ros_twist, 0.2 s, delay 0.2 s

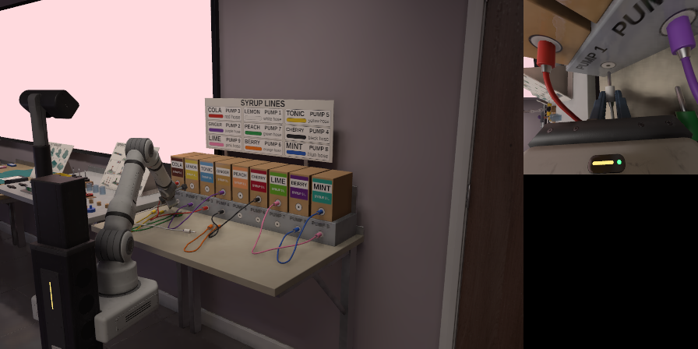R 743 294 43, 66 50 -56, -13 -65 -75, 16. Base. Camera -1031 -1123 639, 88 43 -20, 44 -90 0

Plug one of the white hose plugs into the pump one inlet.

twist: {linear: {x: 0.020, y: -0.003, z: 0.003}, angular: {x: 0.02, y: 0.06, z: 0.05}}
gripper: {position: 0.000}
cmd_vel: {linear: {x: 0.000, y: 0.000}, angular: {z: 0.00}}
